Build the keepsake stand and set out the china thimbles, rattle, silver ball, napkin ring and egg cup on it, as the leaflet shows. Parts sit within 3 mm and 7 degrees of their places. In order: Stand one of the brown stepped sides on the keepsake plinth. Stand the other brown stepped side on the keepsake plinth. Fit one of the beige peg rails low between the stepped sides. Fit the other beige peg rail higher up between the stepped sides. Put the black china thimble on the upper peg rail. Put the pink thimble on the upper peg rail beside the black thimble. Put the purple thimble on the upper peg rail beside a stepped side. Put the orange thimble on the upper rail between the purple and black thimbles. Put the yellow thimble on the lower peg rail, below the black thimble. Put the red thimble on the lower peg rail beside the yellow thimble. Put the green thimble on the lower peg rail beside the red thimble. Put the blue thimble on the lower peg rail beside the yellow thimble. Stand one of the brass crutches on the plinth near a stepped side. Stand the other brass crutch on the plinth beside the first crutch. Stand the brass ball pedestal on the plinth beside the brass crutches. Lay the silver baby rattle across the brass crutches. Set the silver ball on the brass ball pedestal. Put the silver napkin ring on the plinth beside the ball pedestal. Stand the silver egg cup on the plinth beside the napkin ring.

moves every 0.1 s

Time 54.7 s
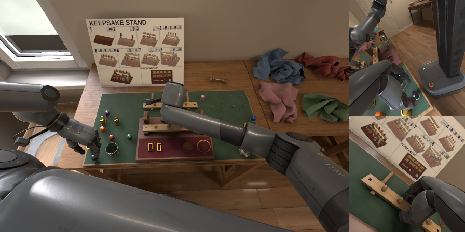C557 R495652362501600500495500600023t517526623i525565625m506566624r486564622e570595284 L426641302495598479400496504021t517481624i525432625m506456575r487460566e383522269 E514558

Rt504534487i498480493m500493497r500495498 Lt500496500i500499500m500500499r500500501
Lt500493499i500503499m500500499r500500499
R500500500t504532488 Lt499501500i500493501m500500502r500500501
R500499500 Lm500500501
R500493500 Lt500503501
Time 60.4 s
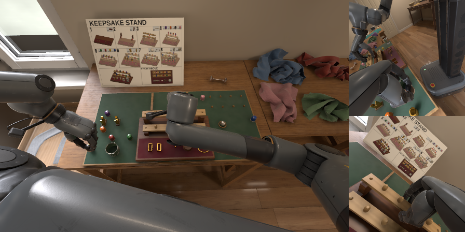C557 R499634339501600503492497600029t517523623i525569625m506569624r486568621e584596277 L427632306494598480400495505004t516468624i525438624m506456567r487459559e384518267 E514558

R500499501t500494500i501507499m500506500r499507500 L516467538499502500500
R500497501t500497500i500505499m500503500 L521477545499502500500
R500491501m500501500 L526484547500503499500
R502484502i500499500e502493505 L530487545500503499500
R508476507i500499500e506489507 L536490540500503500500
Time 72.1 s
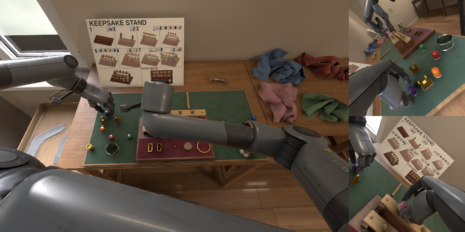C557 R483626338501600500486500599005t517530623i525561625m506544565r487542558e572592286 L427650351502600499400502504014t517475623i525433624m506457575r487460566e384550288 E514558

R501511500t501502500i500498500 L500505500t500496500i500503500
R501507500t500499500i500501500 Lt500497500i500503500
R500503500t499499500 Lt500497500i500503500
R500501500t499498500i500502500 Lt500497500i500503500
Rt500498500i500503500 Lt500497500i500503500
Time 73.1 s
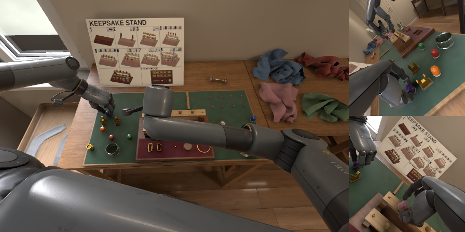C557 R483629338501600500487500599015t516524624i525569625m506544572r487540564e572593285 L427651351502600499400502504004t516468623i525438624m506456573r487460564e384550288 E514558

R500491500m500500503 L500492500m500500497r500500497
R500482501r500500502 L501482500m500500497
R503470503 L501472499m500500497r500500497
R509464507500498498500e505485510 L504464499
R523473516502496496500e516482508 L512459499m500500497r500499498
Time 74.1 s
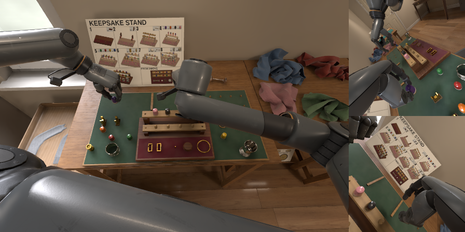C557 R510617348514599509472495596016t516524624i526569625m506544574r487540567e592584283 L446623349501600499400501504005t516468623i525438624m506456566r487458558e383537284 E514558

R549517487504493493500e542494468 L550491493
R547517481504493494500e541492464 L550493493
R545517476504494494500e538492460 L550494494e508512519
R543517471504494494500e535491456 L552495495
R541517468503494495500e532489453 L551495494
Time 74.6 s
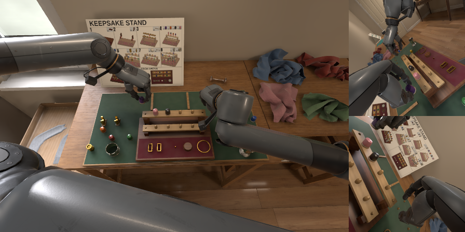C557 R536626338524595520459492591016t516524624i526569625m506544574r487540567e613580262 L474619346501600499400501504005t516468623i525438624m506455565r487458558e387544293 E514558

R539518468503495496500e527487453 L550496492
R533522471503496496500e519489458 L550497492
R524525476502497497500e511493467 L550499494
R514525485 L551501494
R506521494 L550502494
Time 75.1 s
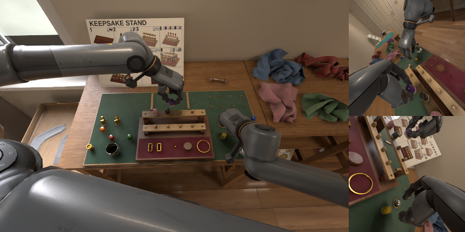C557 R551638324528592526452490587016t516524624i526569625m506544574r487540567e623576242 L501618343501600499400501504005t516468623i525438624m506455565r487458558e398554308 E514558

R502512499 L545503495
L537505496
L524509497
L511511499
L503508499
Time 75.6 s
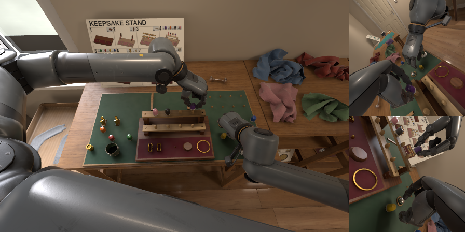C557 R552641324528593525452491587016t516524624i526569625m506544574r487540567e622577241 L518622341501600499400501504005t516468623i525438624m506455566r487458558e409562316 E514558

hold
L500500500
Lt503495499
hold
L500502501
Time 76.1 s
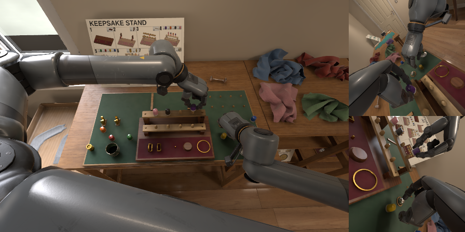C557 R552641324528593525452491587016t516524624i526569625m506544574r487540567e622577241 L519622341501600499400501504005t518468623i525438624m506455566r487458558e410563316 E514558

L500504501500500501500
L500504501
L500505500
L500509499
L500513499t500496499
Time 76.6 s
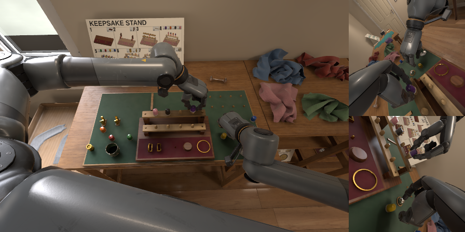C557 R552641324528593525452491587016t516524624i526569625m506544574r487540567e622577241 L519625341501600499400501504005t518468623i525438624m506455566r487458558e410564316 E514558

L500512500t500499500i500501500
L500508500t500501500i500499500
Li500499500
Lt500502500i500498500
L500500500t500502500i500497500
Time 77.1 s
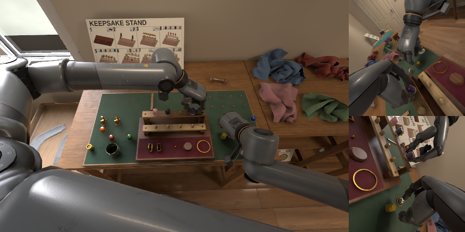C557 R552641324528593525452491587016t516524624i526569625m506544574r487540567e622577241 L519629341501600499400501504008t518470624i525437625m506455566r487458558e411566315 E514558

Lt500506500i500495500m500500501r500500501
Lm500501505r500501505
Lm500501507r500502506
L500498500i500499500m500500506r500501505
L500491500t499501500i500499500m500500504r500501504e499492502
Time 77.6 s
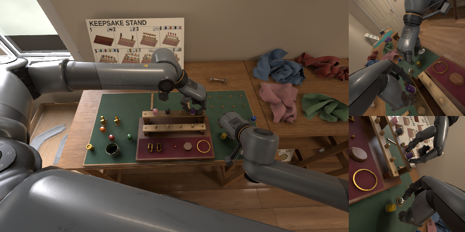C557 R552641324528593525452491587016t516524624i526569625m506544574r487540567e622577241 L519629341501600499400501504015t517476623i525432625m506456572r487460564e411566315 E514558

L498482500
L488476499m500500502r500500502
L475475498
L459483496
L450492495
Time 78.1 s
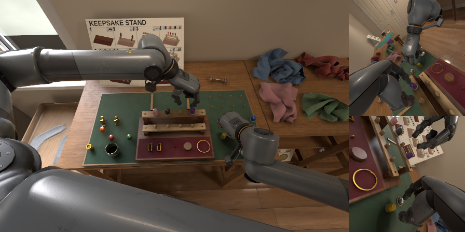C557 R552641324528593525452490587016t516524624i526569625m506544574r487540567e622577241 L509618340501600499400501504016t517476624i526431625m506456575r487460567e401557311 E514558

L446497495
L447500494
L447502494
L445503495
L444504494
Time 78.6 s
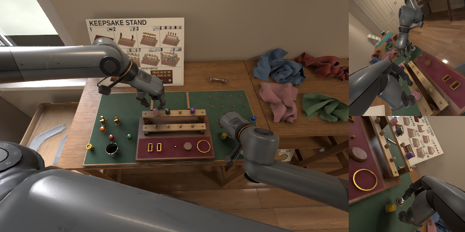C557 R552641324528593525452490587016t516524624i526569625m506544574r487540567e622577241 L480618337501600499400501504016t517477624i526431625m506456575r487460567e386542291 E514558

L444505494
L445506495
L445508496
L445510496
L445512496
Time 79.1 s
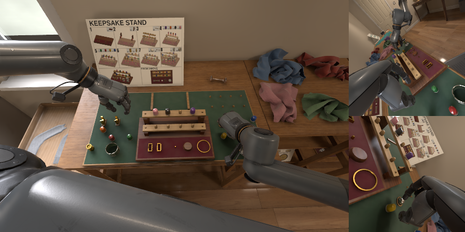C557 R552641324528593525452490587016t516524624i526569625m506544574r487540567e622577241 L450622334501600499400501504016t517477624i526431625m506456575r487460567e382527276 E514558

L447516496
L452521496500500500500
L463530496
L476535498
L488532499
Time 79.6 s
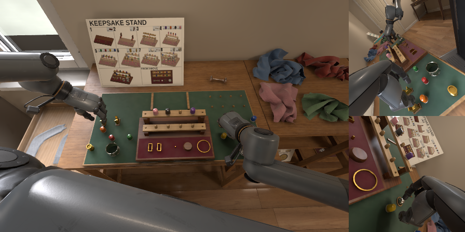C557 R552641324528593525452490587016t516524624i526569625m506544574r487540567e622577241 L427635332502600499400502504016t517477624i526431625m506456575r487460567e382527275 E514558

L496524500
L500513500
hold
hold
hold
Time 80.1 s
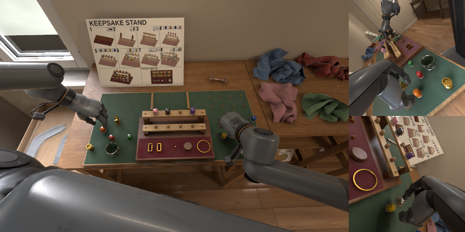C557 R552641324528593525452491587016t516524624i526569625m506544574r487540567e622577241 L426642332501600499400501504016t517477624i526431625m506456575r487460567e381532277 E514558

L501506499
L502513499
L501518499
L500518500t500497500i500502500
L500514500t500495500i499504500
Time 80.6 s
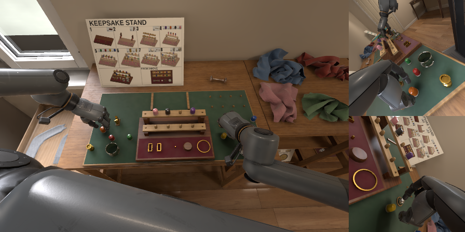C557 R552641324528593525452491587016t516524624i526569625m506544574r487540567e622577241 L427648332501600499400501504016t517476624i525431625m506456575r487460567e381536279 E514558

L501510499t500495500
Lt500496500i500504500
L500501500t500496500i500504500
Lt500496500i500504500
Lt500496500i499504500
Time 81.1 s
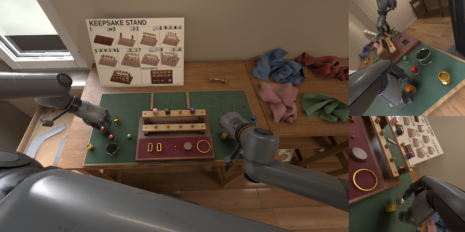C557 R552641324528593525452491587016t516524624i526569625m506544574r487540567e622577241 L427651332501600499400501504006t517470624i525437625m506456575r487460567e381538280 E514558

Lt501498499i500502499m500500499
Lt501494498i500505498m500500497r500500497
hold
Lt501494499i500506499m500500497r500500497
L500499500m500500497r500500497
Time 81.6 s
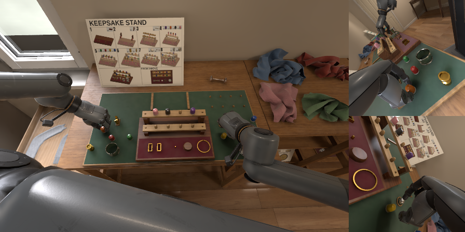C557 R552641324528593525452491587016t516524624i526569625m506544574r487540567e622577241 L427651332501600499400501504005t516468623i525438625m506456572r487460564e381538280 E514558

L500492499m500500497r500500497
L500482499m500500497r500500497
L501471500
L503462501500501500500m500500497r500499498
L510456502500503500500
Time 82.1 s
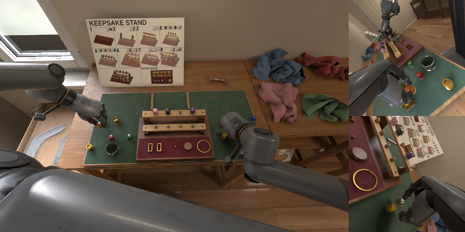C557 R552641324528593525452491587016t516524624i526569625m506544574r487540567e622577241 L427639332501600500400501504005t516468623i525438625m506456567r487459560e382530276 E514558

L519456502499504499500
L531464503499506499500m500499499r500499499
L541474504500508500500
L548481505500509500500
L550486505499509500500
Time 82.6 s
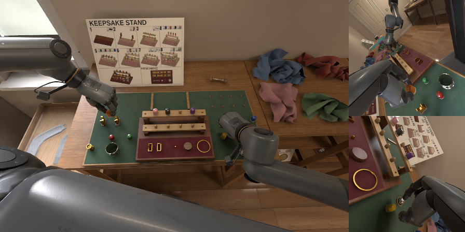C557 R552641324528593525452491587016t516524624i526569625m506544574r487540567e622577241 L445622333501600499401501517005t516468623i525438625m506455565r487458558e382527276 E514558

L551490504500509500500e504523527
L552493505500509499500e507525531
L552495505500509499500
L551496504500509500500
L552497504501510500500
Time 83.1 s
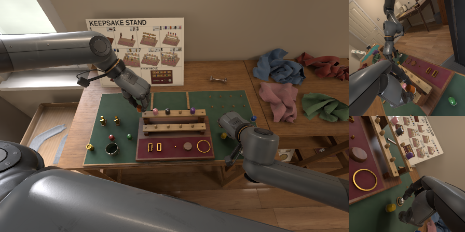C557 R552641324528593525452491587016t516524624i526569625m506544574r487540567e622577241 L473618336501600498406501534005t516468623i525438625m506455565r487458558e387542293 E514558

L552498504501510499500
L552499504500509499500
L551499504500509500500
L546502504501508500500e533517529
L537506503501507499500e531512523
